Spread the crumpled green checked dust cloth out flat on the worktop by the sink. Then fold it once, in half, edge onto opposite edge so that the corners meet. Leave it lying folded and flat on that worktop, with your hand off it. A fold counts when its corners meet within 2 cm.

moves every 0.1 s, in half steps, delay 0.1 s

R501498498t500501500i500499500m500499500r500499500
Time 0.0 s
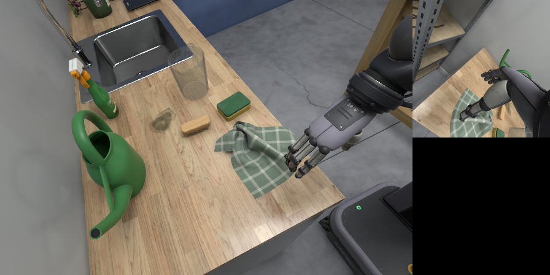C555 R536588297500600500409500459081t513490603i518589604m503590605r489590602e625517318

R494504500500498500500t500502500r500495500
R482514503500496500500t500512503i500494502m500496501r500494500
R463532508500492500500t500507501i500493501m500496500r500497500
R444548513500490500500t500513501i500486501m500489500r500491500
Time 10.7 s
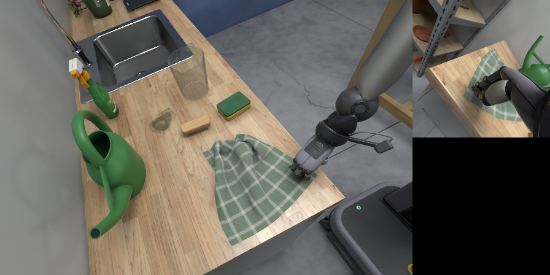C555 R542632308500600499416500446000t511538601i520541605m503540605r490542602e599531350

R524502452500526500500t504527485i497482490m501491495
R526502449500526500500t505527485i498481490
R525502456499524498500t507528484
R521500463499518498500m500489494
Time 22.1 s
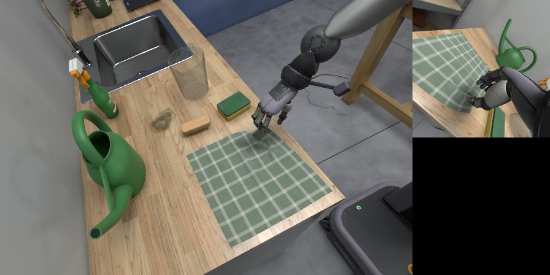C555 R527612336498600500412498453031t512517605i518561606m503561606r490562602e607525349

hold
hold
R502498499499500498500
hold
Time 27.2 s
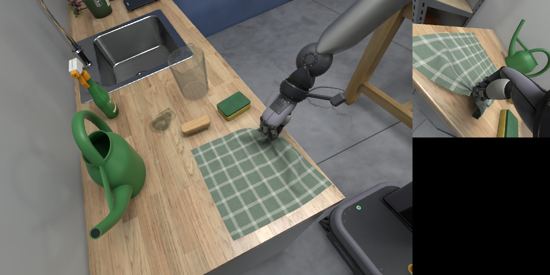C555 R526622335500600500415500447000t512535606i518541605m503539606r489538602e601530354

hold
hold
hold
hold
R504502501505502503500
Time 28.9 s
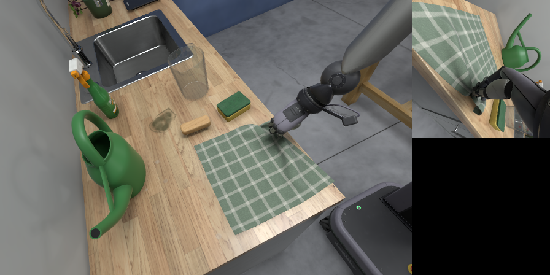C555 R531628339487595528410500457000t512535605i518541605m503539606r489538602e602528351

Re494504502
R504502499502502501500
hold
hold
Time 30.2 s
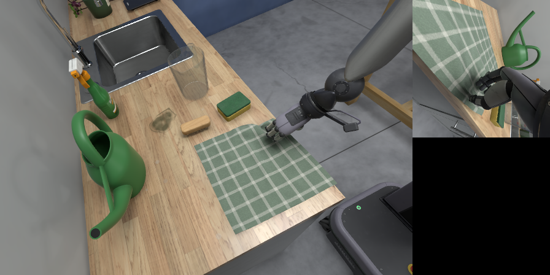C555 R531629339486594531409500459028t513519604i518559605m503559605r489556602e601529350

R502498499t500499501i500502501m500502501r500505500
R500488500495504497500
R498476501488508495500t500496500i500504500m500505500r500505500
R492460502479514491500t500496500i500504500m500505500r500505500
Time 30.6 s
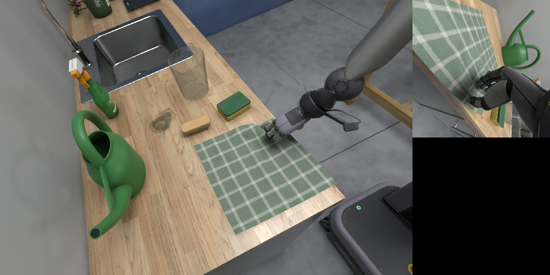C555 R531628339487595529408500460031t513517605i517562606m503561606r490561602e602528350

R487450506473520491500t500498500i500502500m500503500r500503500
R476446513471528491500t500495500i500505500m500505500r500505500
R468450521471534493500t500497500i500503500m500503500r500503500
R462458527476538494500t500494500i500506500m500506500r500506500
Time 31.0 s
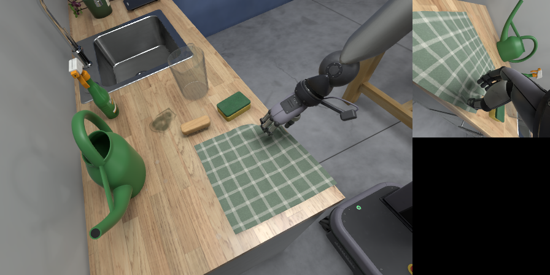C555 R528621341495599516404500473041t512513605i517567606m503567606r490567602e605525343

R456462529479542498500t500497500i500502500m500502500r500503500
R455468531481542497500t500494500i500505500m500505500r500505500
R454470529483540498500t500496500i500503500m500503500
R463474525485532500500t500496500i500504500m500504500r500504500e475520445
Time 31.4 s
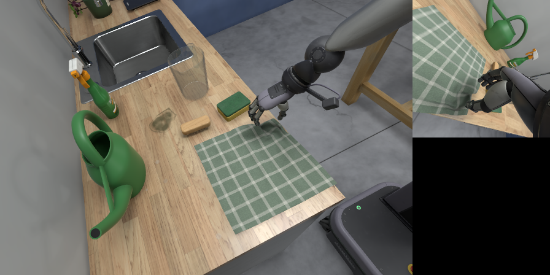C555 R521616345500600504400500495052t512507605i518571606m503572606r490572602e601526333

R472480518490524501500e480516458
R484488511494516500500e487512475
R493492504e493506489
Re497502497
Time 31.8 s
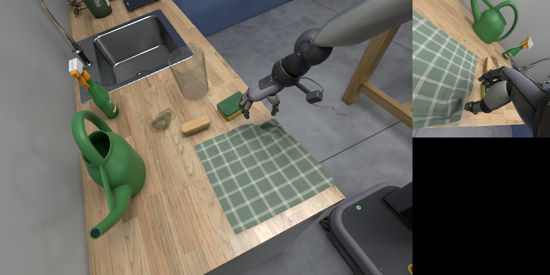C555 R517614348500600500400500506055t512505605i518573606m503574606r489574602e599528328

hold
hold
hold
R505518503t500498500i500501500m500501500r500501500
R506538507500502500500t500497500i500503500m500503500r500503500
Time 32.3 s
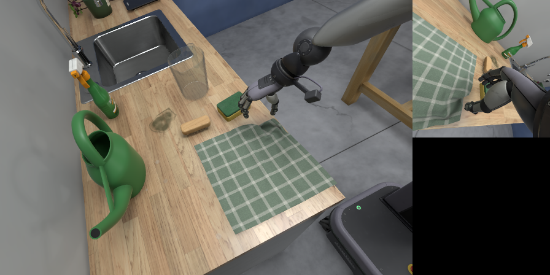C555 R517614348500600500400500507056t512505605i518574606m503574606r489574602e599528328

R508562512500504500500
R508574514t500497500m500503500
R508568512500504500500i500501500
R508554508r500501500
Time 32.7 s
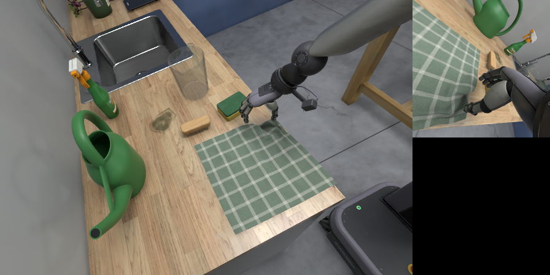C555 R518624350500600499400501509062t512502605i518576606m503577606r489577602e595531337

R505538503
R504532501
R502528499
R502526499t500498500i500503500m500503500r500503500
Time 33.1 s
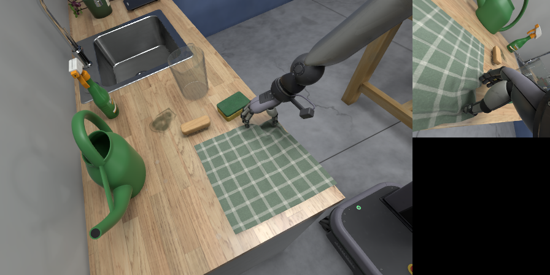C555 R519630351500600500400500509063t512501605i518577606m503577606r489578602e593533343

R500518500
R496510501t500495500i500505500m500505500r500505500
R496508499500500500500
R492508500t501496500i500505500m500507500r500504500
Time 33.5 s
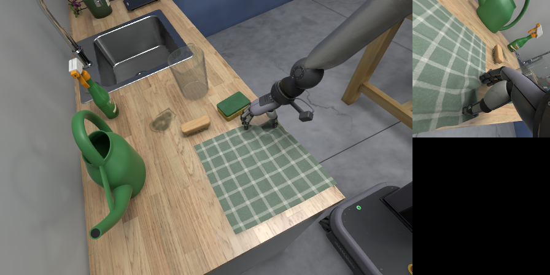C555 R518632351499600500400499509072t512497605i518582606m503580605r489582603e593535345

R492508500t501496499i500505499m500508500r500503500
R494508500t501495499i500506499m501509500r500504500
R494506500t501495498i500505498m501508500r500504500
R493506498t501495499
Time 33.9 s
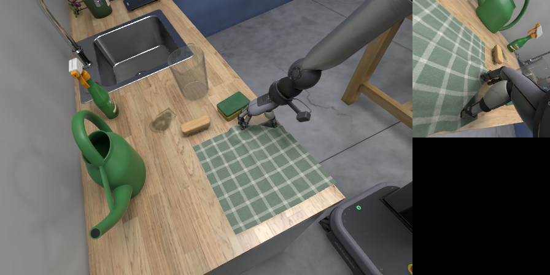C555 R517632351499600500400499509081t513491604i518588605m504590605r489587603e592535345

Ri500502499m500503500
R498506499i500499500
Ri500498501m499500501
Rt500501500m499499501
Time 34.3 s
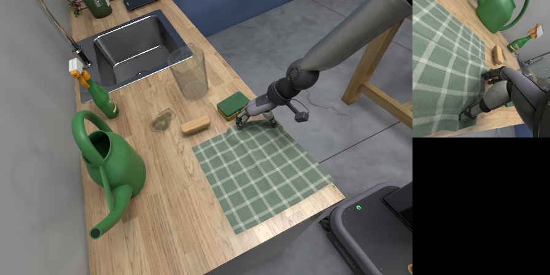C555 R516632351499600500400499509081t513488603i518589604m504592605r489588603e591536345

Rm499498501
Rt499502500m499497501
hold
R501502498t499504502i500497501m500494501r500497500
R503486497t500510503m500497501r500495500
R503464495t500517503i500494502m500495501
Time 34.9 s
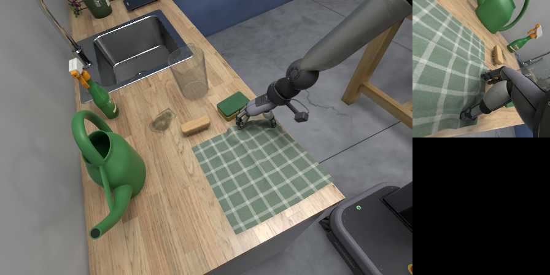C555 R516632351499600500400499509081t512491604i518587605m503590605r489587603e592535344

R499434482499496498500t501528501i500488503m500492501e518474421
R494412462500490500500t502537496i499481502m500489500
R484412432500480500500t502531494i499482501m500490500r500499500
R481432422500476500500t499485499i500506497m500497499r500494500
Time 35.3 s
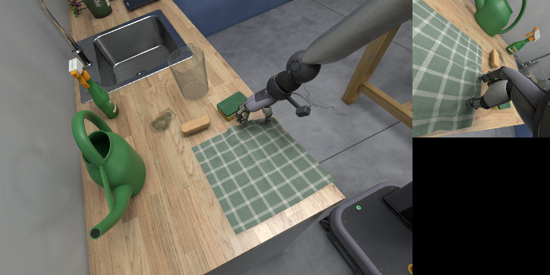C555 R515623348500600499400500506037t514525605i517570608m503579606r489584603e595531332

R486460442t499477501i501505497m500496499r500489500
R494482469m500495500
R499492490500496500500m500495500
R501496496
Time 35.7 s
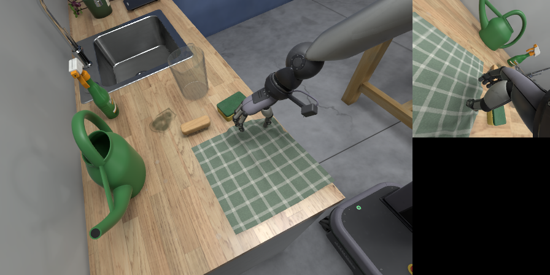C555 R513616339500600500400500497051t513509604i518572605m504573605r489573603e596531326

hold
hold
R506500500500494500500t500501500i500498500m500498500r500498500
R513502503500486500500t500503500i500496500m500497500r500496500
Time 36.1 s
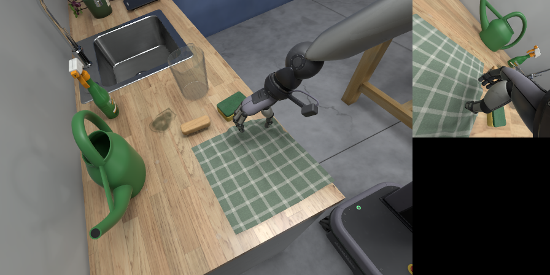C555 R513616339500600500400500496051t513508604i518572605m504572605r489572603e596531326

R522504506500476500500t500509500i500495500
R529504509500466500500t500504500m500497500
R533504508500458500500t500507500i500496500r500497500
R537506507501454502500t501515497i500490499m500494499r500496500
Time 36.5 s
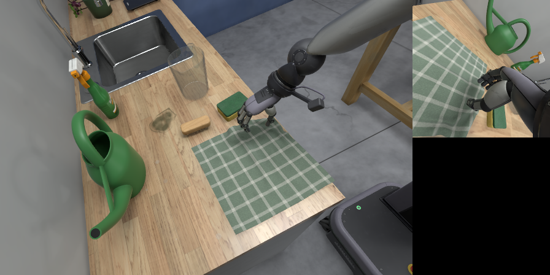C555 R517617340500600500402500480041t513514604i518567605m504568605r489568603e598529336

R537508507501452502500t500502500i500498500m500499500
R538510508500452500500t500509498i500494499m500495499r500496500
R538512510500452500500t499494501i500501500m500498500
R538516508500452500500t499496501m500497500r500497500
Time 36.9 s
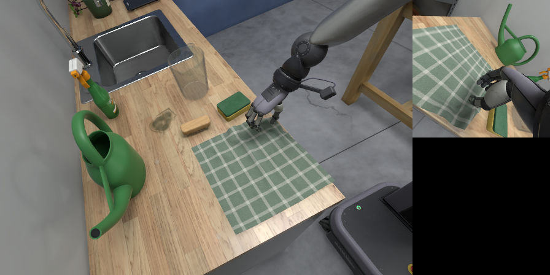C555 R522619342500600500410500456027t513522603i518560604m504563605r489564603e600529349

R533530508500458500500t500499501i500501501m500501501
R526544505500466500500t500498501m500499501
R518548504500478500500m500499500e485528537
R511546501t500498500
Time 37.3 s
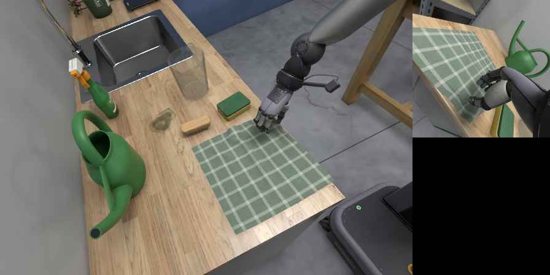C555 R527625343500600500421500438031t513518605i518561605m504563605r489562603e600533358

R506538498
R503532497
R501528498
R502526499
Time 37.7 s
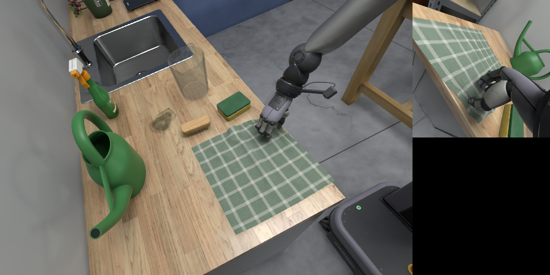C555 R527630343500600500422500437032t513517604i518561605m504562605r489562603e598536360

hold
hold
R502506499
Rt500503500i500496500m500496500r500495500
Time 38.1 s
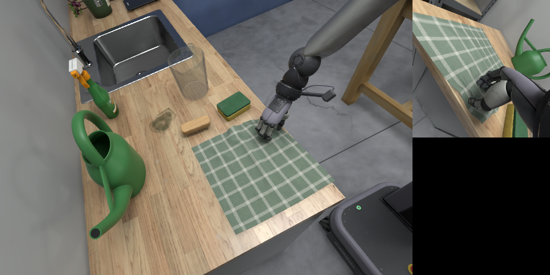C555 R527632343500600500422500437032t512517604i518561605m504562605r489562603e597537361

Rt500504500i500495500r500494500
Ri500495500m500495500r500494500
Rt501504500i500495500m500495500r500494499
R499506498t501504500i500495500m500495500r500494499
